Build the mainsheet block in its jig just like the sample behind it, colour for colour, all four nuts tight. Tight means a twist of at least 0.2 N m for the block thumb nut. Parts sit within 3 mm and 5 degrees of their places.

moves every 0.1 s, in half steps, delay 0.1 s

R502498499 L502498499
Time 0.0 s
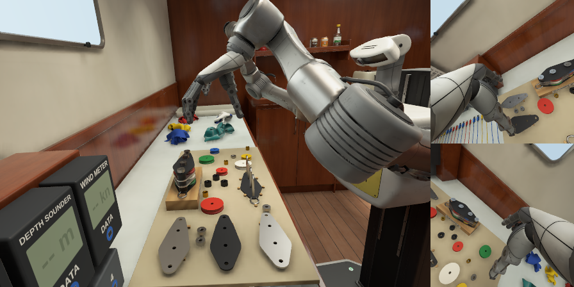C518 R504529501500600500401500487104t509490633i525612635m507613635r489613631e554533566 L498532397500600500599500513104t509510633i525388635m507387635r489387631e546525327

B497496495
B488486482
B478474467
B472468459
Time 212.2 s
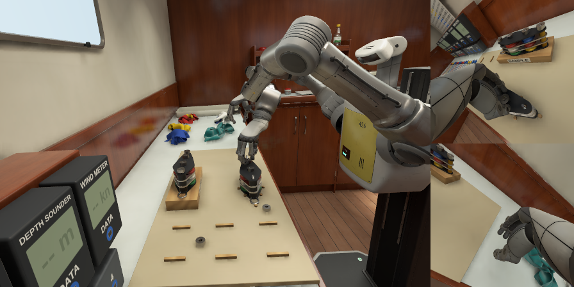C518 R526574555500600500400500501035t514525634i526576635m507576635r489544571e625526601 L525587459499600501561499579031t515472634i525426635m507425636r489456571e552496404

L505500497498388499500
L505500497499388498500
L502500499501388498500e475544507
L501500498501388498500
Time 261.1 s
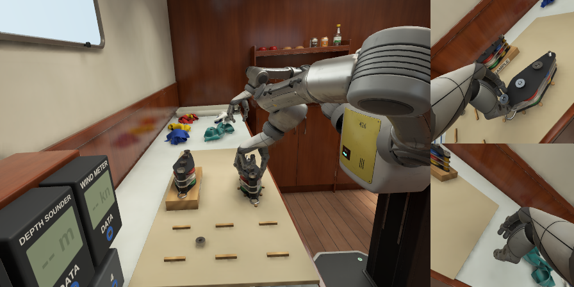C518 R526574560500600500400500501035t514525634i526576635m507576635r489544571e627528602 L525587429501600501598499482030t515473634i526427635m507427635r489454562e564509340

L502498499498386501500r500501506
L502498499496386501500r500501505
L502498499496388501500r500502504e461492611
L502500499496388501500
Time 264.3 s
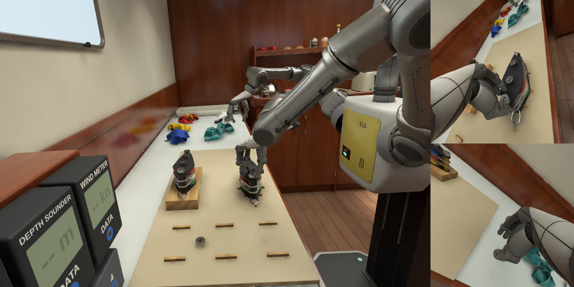C518 R526574560500600500400500501035t514525634i526576635m507576635r489544571e627528602 L525587429500600500558500419032t515473634i526426635m507425635r489457571e577487349

Lt501491500i500508500m500508500
Lt502490500i500510500m500510500
Lt500498499i500499500m500499500
Lt500494497i499499499m500499499r500500498
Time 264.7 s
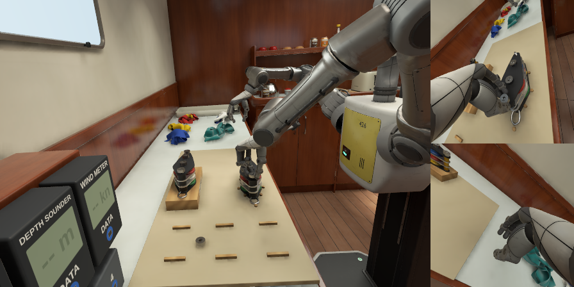C518 R526574559500600500400500501035t514525634i526576635m507576635r489544571e627528602 L525587429500600500558500419019t515468635i526434636m507433636r489457571e577487349

Lt501488495i499501498m499502497r500500497
Lt501486496i499504499r500500497
Lt501485496i500505499m500505498r500500497
L500498500500508500500t501486496m500504499r500500497
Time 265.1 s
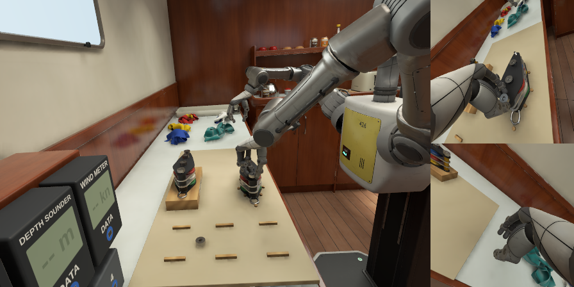C518 R526574559500600500400500501035t514525634i526576635m507576635r489544571e627528602 L525588429501600500558500419018t516467633i525433635m506432634r489457568e577487349

L501498502500546500500t501486496r500500497
L502498501500588500500t501486496r500499497
L499498498502608501500t501485496i499502499r500499497
L496498499502612501500t501485496r500499497
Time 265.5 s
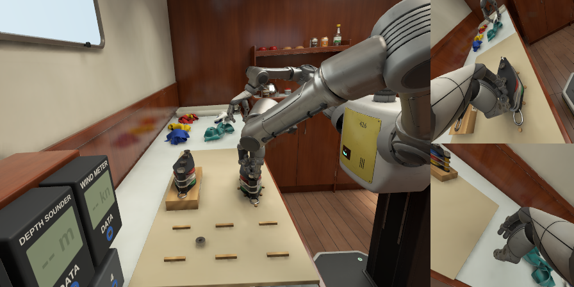C518 R526574559500600500400500501035t514525634i526576635m507576635r489544571e627528602 L525588429500600499519499402017t516467634i525435634m506432634r489456564e571499340

L498498501502612499500t501485496
L499498502502614499500t501486496r500499498
L501498502501614498500t501486496
L501498502501614498500t501486496r500499499
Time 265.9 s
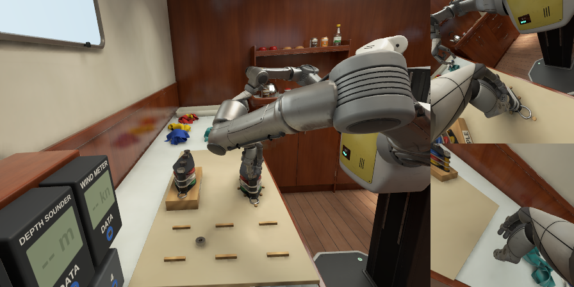C518 R526574559500600500400500501035t514525634i526576635m507576635r489544571e627528602 L525588429499600500440500420018t516466634i525433634m506432634r489455561e557516342

L503498503498614499500t501486496r500498499e442512596
L503498503498614499500t500486496m500505498
L505498504498614499500t500487496
L506498502498614499500t500486496
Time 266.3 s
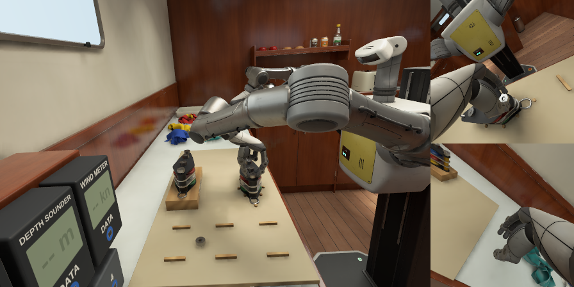C518 R526574560500600500400500501035t514525634i526576635m507576635r489544571e627528602 L525588429500600501400500491018t516466634i525433634m506432634r489453560e545519359

L504498499498612501500t500486496i499504499m500504499e481488578
L504498499498612501500t500486496e499456579
L504498499498614501500t500487496e518428578
L504498499498614501500t500487496i500505499e528424567
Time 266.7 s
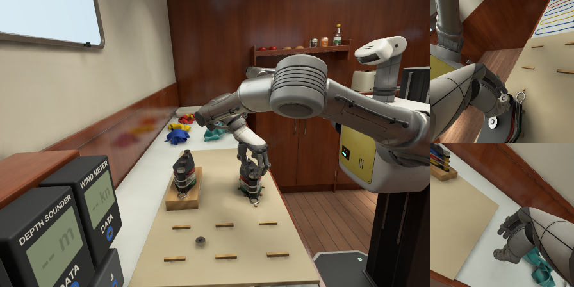C518 R526574560500600500400500501035t514525634i526576635m507576635r489544571e627528602 L525588429500600501426499567017t516466634i525433635m506433634r489453560e542516375

L505498497498614501500t500487496
L503498497498614499500t500487496e522462511
L503498497498614499500t500487496
L503498497499614502500t500487496
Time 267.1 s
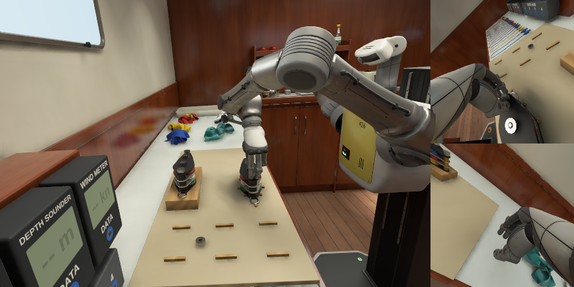C518 R526574560500600500400500501035t514525634i526576635m507576635r489544571e627528602 L525588429501600501501499600017t516466634i526433635m506433634r489453560e548503382

L501498496499612502500t500487496e524478453
L501500496499612502500t500487496
L501500496499614502500t500487496e524508411
L501498496500612500500t500487496
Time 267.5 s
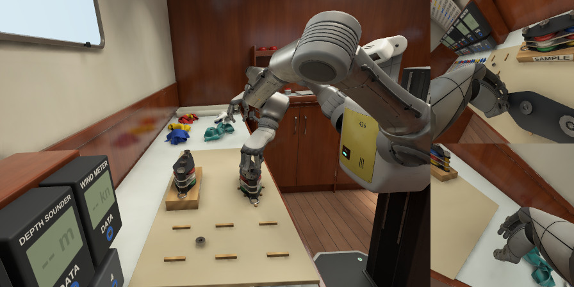C518 R526574560500600500400500501035t514525634i526576635m507576635r489544571e627528602 L525588430500600500575500567017t516466633i526433635m506433634r489453560e553499372

L501500496500614500500t500487496
L501500498502614501500t500487496e541534383
L501498498502610501500t500487496
L501500498502608501500t500487496i499505498
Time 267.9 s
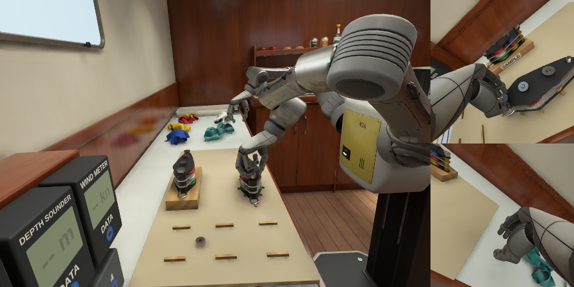C518 R526574559500600500400500501035t514525634i526576635m507576635r489544571e627528602 L525588429501600499599499490017t516466633i526433635m506433634r489453560e560504349

L501500498504602501500t500487496
L501500498504596499500t500487496
L501498498504574499500t500487496
L498498499504538501500t500487496
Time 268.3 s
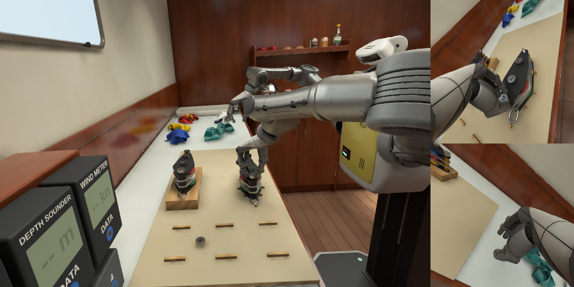C518 R526574559500600500400500501035t514525634i526576635m507576635r489544571e627528602 L525588429501600498568498427017t516466633i525433634m506433634r489453560e566516332

L500500500504512501500t500487496
Lt500487496
Lt500487496
L500498500t500493498i499503499m500502499
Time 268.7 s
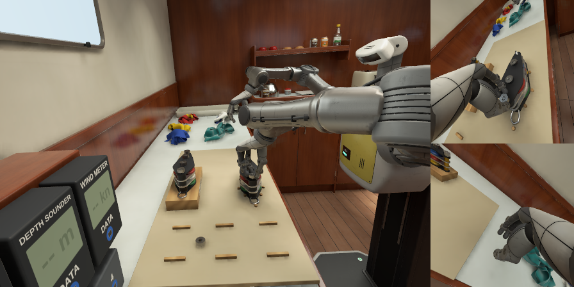C518 R526574559500600500400500501035t514525634i526576635m507576635r489544571e627528602 L525588429500600500560500420017t516466633i525433634m506433634r489453560e567520329

L499496502t500499500i500501500m500501500
Lt500501500i500499500m500499500
hold
L501498498500484500500t500499500i500498500m500498500
L502500499500448500500t500499499i500498500m500498500
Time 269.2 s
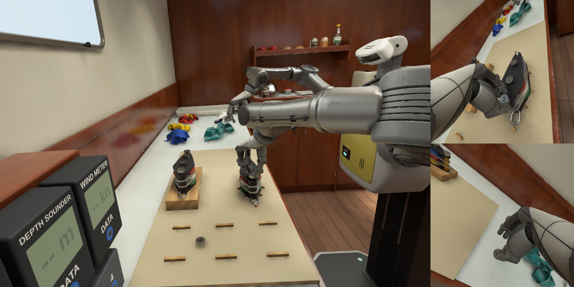C518 R526574560500600500400500501035t514525634i526576635m507576635r489544571e627528602 L525588430500600500560500420021t515469634i525433634m506432634r489453560e567520329

L504498499498420499500t500501499i500497500m500497500
L502496501499402502500t500502499m500497500
L500496500499392502500
L501498498498388501500t500502500i500498500m500498500r500502504e454446614
